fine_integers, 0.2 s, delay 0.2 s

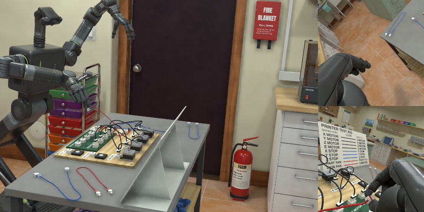R 638 -327 1008, 64 -10 -76, 53 -66 53, 0, tips 2 39 122, 17 53 125, 7 45 63, -10 43 56, -22 41 51. L 405 267 1261, 0 0 -100, -100 0 0, 96, tips 15 12 123, 21 -106 124, 4 -106 125, -13 -107 122, -28 -104 102. Base. Camera 1767 -1789 1498, -46 85 -25, 88 48 5
63802,-32653,100781,24330,10494,8250,0,154,3908,12223,1721,5291,12473,654,4519,6283,-1013,4316,5587,-2212,4143,5074,40546,26674,126116,22218,-22202,16,9600,1504,1199,12309,2110,-10565,12424,401,-10619,12530,-1254,-10691,12154,-2814,-10436,10222,0,0,0

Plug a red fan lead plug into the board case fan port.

62324,-27280,101182,20955,13690,3984,0,1576,5756,11686,1996,3649,11755,651,4524,6281,-1030,4334,5569,-2182,4141,5067,40561,26714,126112,22212,-22196,36,9600,1501,1197,12309,2112,-10565,12424,401,-10618,12530,-1257,-10691,12154,-2816,-10436,10223,-6,-2,2
